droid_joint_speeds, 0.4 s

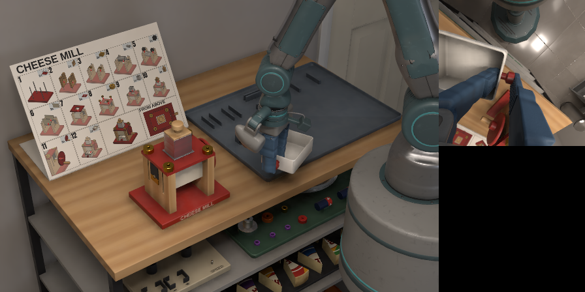R joints -42 17 141 -1 22 17, 282 221 130, 0 -1 -100, -44 90 -1, 24. Torso joints 269. Base. Camera -759 1073 1165, 67 -45 -59, -56 -83 1

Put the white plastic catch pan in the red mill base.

[-0.45, 0.15, -0.10, 0.01, -0.04, -0.21, 1.00, 0.000, 0.000, 0.000, 0.000]
